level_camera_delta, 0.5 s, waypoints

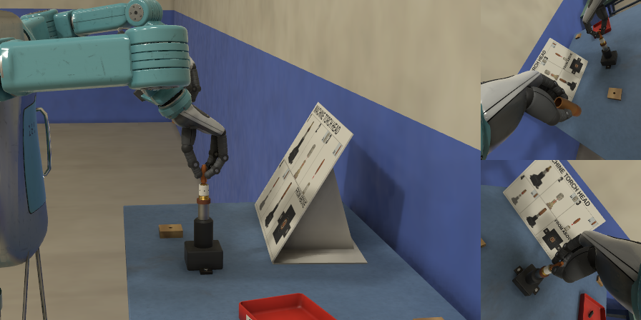R -65 355 1501, 0 100 0, 93 0 36, 2, tips 15 37 123, 24 54 125, 6 53 124. L -139 265 1831, 0 100 1, -87 0 49, 18, tips 15 -30 124, 24 -63 125, 7 -63 124. Base. Camera 545, 0 22 98, 100 -2 0

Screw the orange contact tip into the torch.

R501501500500621500498t503511496i498494497m501496499 L500500500500500500485t503475491i497514495m499512495 B500500500
